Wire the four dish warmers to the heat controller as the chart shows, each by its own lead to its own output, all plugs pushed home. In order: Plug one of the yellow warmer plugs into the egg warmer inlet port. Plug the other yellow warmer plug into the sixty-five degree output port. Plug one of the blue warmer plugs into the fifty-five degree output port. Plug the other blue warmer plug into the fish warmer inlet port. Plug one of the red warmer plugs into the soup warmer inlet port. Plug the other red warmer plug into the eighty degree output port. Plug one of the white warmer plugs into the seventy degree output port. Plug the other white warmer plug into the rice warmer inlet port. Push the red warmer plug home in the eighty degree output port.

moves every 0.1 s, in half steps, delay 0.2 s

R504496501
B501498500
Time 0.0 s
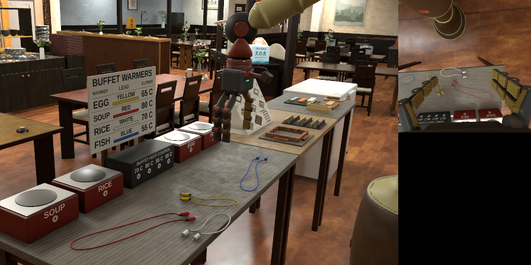C516 R524579514502600500448501415132e619463505

B505494500
B511488500
B517481500
B523475499
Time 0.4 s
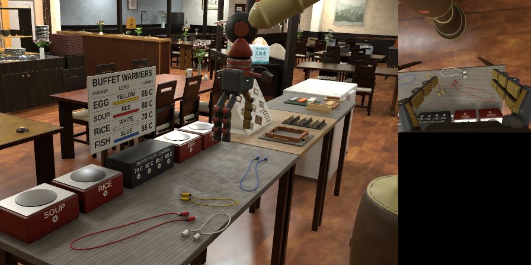C516 R524579516502600501448502415132e619463508

B528469499
B532464499
B536459500
R504496498 B539455500
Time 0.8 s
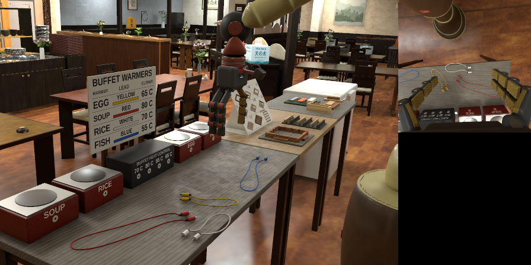C516 R521580533502600500447501415132e616464524

B542453499
B543451499
B545449499
B545449499
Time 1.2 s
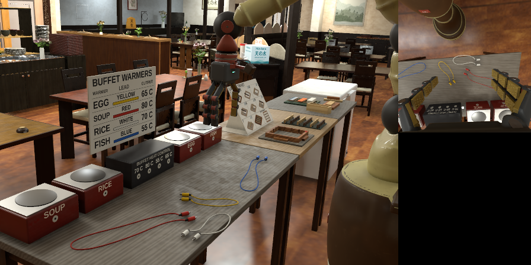C516 R517579557502600500447501415132e612464548

B545450499
B543452499
B541454499
B538457499
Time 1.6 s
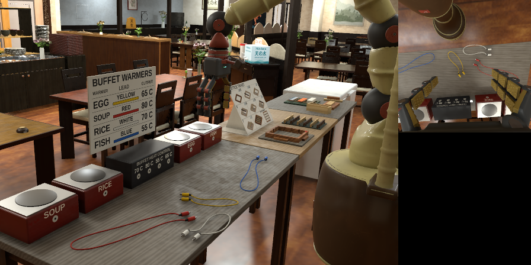C516 R513579584502600500447501415132e608463574

B534461500
B530466500
B525472500
B520477499
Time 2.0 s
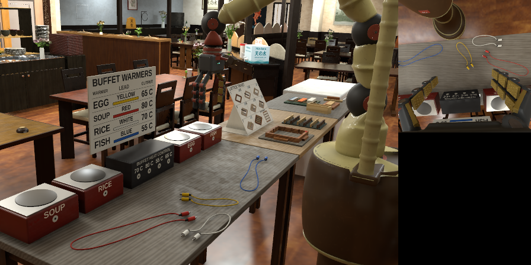C516 R510579605502600500447501415132e605463595

B514484500
B508490500
hold
hold
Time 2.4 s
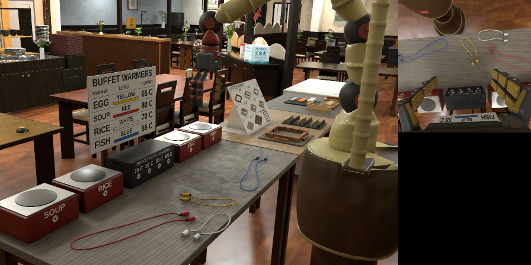C516 R508579614502600500447501415132e604463604

hold
hold
hold
hold
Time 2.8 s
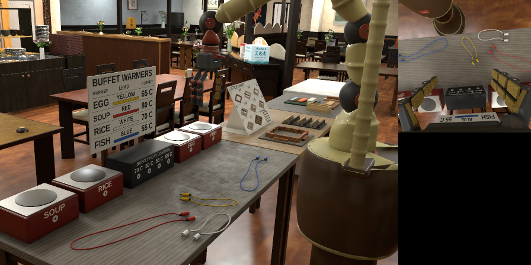C516 R509579614502600500447502415132e603463605

hold
hold
hold
hold
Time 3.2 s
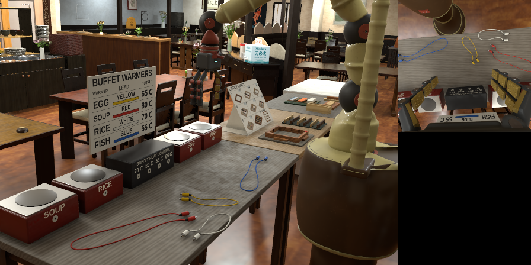C516 R509579614502600500447501415132e603463605

R502502501500498500497
R498510499499496502487
R494522495499492502500
R492534491500488500500
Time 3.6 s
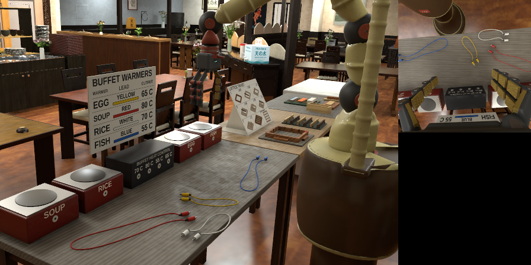C516 R508581614502600500448501415132e603464605

R488548490500482500476
R485560490500478500468
R483568489499476502500
R482570488500478503471
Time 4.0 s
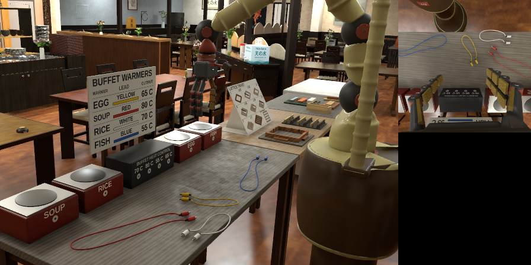C516 R505590612503600500458501409104e596467605

R480568486500478503500
R480568486502478501476
R482566488499478502500
R485564490499480502483
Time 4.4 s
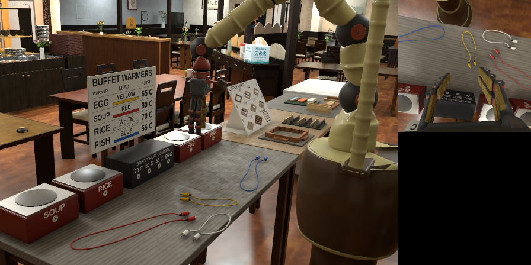C516 R501605609502600501473501404068e586473604

R485564493499482502500
R487568494500482503482
R488570493500484503500
R488570493500484503489
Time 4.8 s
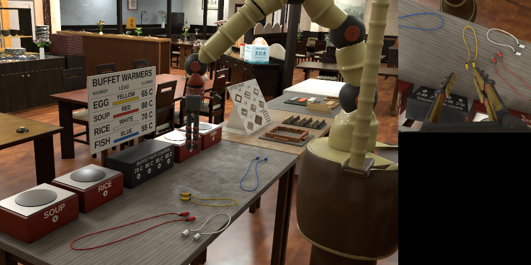C516 R497619607502600501486501401044e577480604

R489570491500486500500
R489572491500488500491
R491572492499490502500
R494568498500492503500
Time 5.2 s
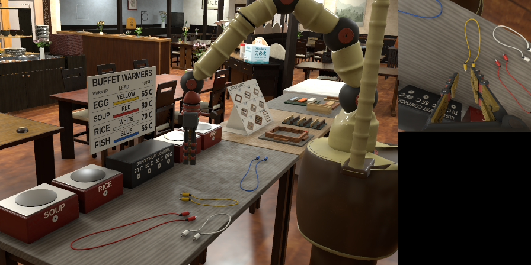C516 R494634606503600501496501400030e567488604

R500556503
R506544502500498503500
R507528501499498502500
R506516499
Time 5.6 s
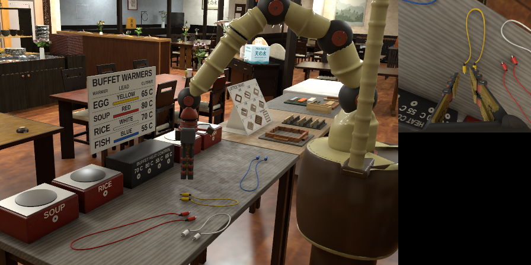C516 R493647605502600501499501400028e561496604

R502504501500500500503
hold
hold
hold
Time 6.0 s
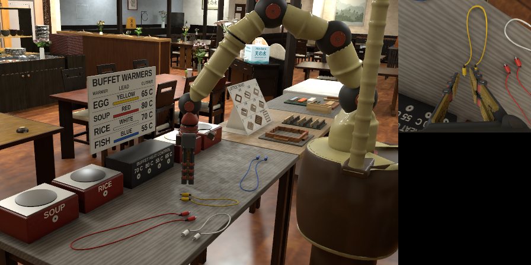C516 R494649605502600501500501400028e560497604

R503496500500500503503
R503496500500500503496
R503496500500500500500
hold
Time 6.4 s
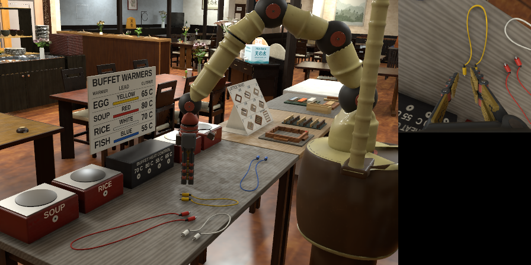C516 R493649605501600501500501400032e560497604

R503496500500500500505
hold
hold
hold
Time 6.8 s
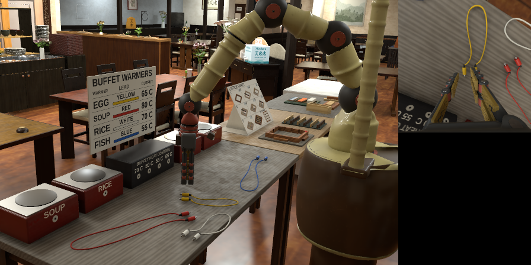C516 R493649605501600501500501400032e560497604

hold
hold
hold
hold
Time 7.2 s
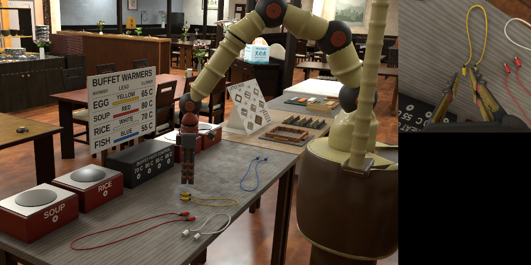C516 R493649605501600501500501400027e560497604

hold
hold
R504494501
R506492502
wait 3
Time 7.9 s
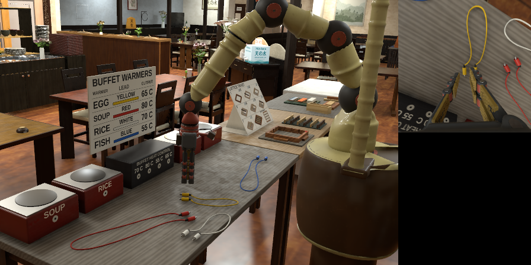C516 R494648605501600501500501400027e561497604

R503500500
R503502500
R504508501
R504512501
R506520502
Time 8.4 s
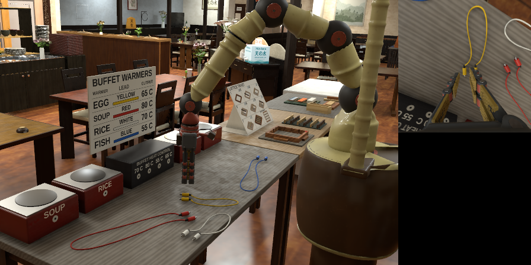C516 R494649605501600501500501400027e560497604

R506526502
R506532502
R506534502
R507532501
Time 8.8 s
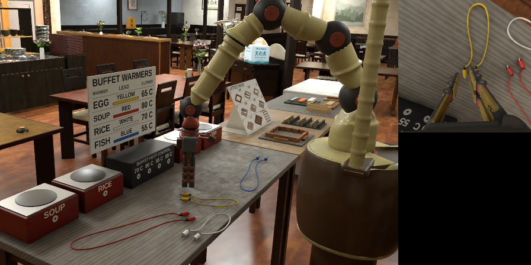C516 R494654606501600501500501400027e558501604

R507530501
R506524499
R504516498
R503510500
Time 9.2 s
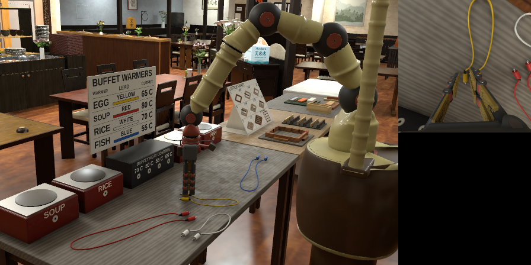C516 R495661606502600501500501400027e555505604

hold
R503502503
hold
hold
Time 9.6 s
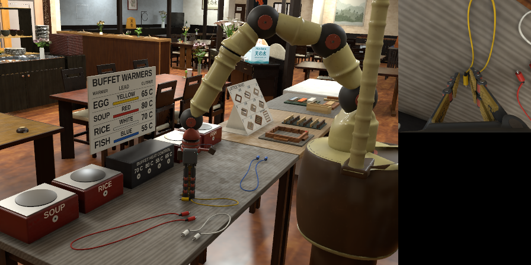C516 R495663605501600501500501400027e554506604

hold
hold
R504502501500500500482
hold
hold
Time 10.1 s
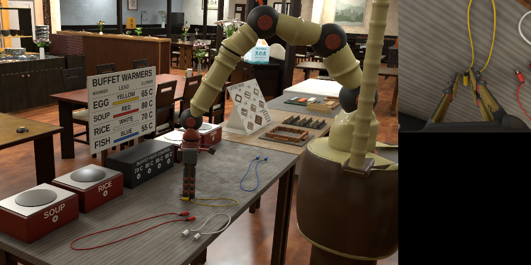C516 R495663605502600501500501400027e554506605

R503500503502500501500
hold
hold
hold
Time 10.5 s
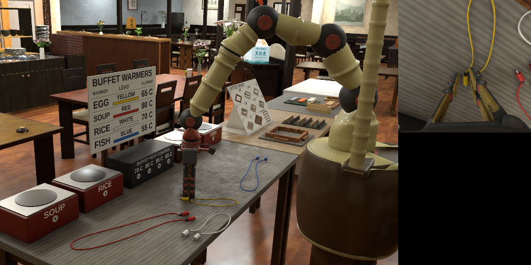C516 R495663605502600501500501400024e554506605

hold
hold
R504500501502500501496
R504500501500500500504
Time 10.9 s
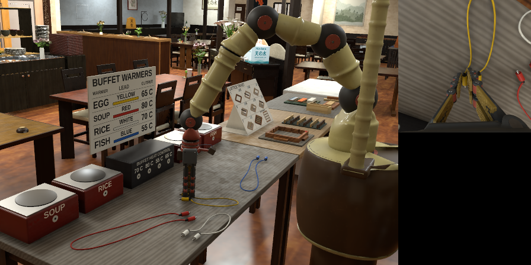C516 R495664605502600501500501400013e554506604

hold
hold
hold
hold
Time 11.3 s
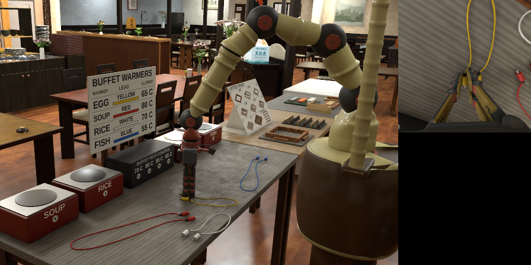C516 R495664605502600500499500400013e554506605

hold
R503496503
R503492503
R503484505
R504476508
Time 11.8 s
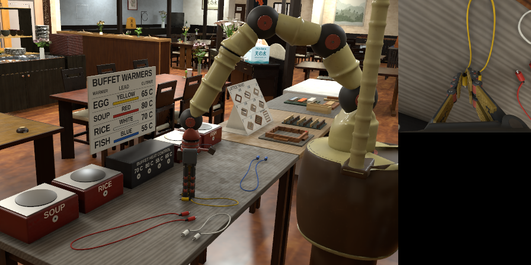C516 R495663606502600501499501400013e554506605

R505466509502502501500
R508462512
R511460524500504500500
R514460537498506499500
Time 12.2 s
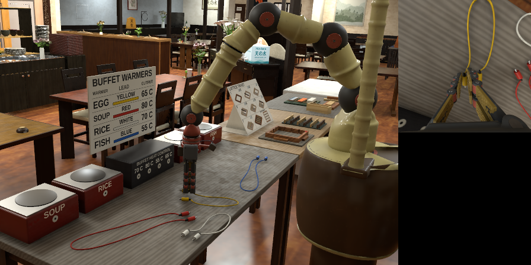C516 R496658607501600501499501400013e557502605

R516464550500508500500
R520468558500510500500
R522474565500510500500
R522478567500510500500
